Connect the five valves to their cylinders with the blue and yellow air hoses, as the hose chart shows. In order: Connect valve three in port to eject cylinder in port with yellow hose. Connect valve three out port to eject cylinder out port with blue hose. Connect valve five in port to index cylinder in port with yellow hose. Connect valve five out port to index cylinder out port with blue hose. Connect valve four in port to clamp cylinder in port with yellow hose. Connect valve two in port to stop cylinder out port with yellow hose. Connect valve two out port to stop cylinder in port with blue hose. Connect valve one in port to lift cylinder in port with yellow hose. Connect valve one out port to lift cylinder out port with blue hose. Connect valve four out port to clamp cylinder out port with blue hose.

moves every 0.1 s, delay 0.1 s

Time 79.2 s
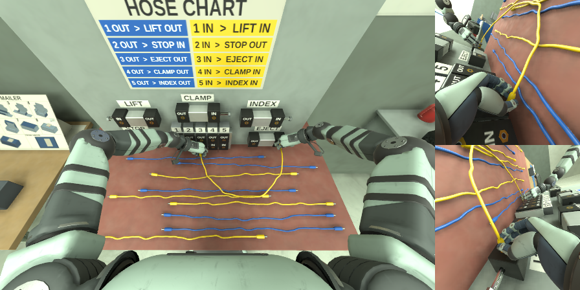C555 R582657364498593536400500494006t514531603i522550605m506549605r491536547e602569294 L480671361503598522400504496009t513471603i520449605m505449604r492464547e424577308 E500554

L499492483
L500491480501502501500t501487496i499507498m499506498
L502491480501503502500
L504492482500503503500
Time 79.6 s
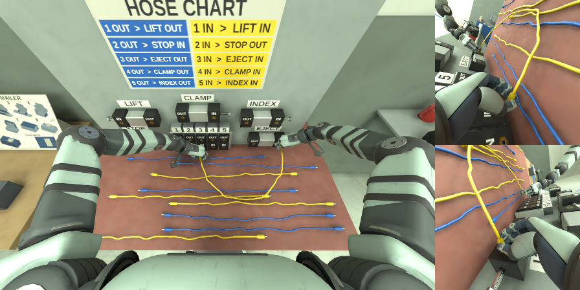C555 R582657364498593536400500494006t514531603i522550605m506549605r491536547e602569294 L480668354503597522400503498008t513470604i520449605m505450605r492464547e421573307 E500554

L504494485500503503500
hold
hold
L499499498
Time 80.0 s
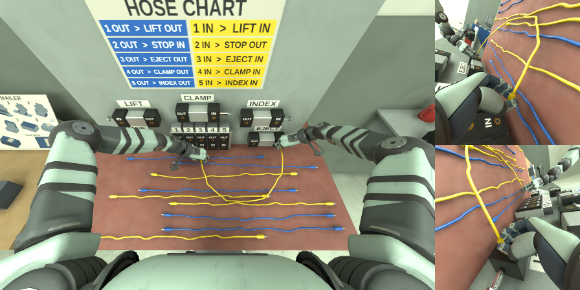C554 R582657365498593536400500494006t514531603i522550605m506549605r491536547e602569294 L481666350500597523400500501008t513470604i520449605m505450605r492464547e420568307 E500554

hold
hold
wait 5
L499500506500503500500
L500500514500505500500
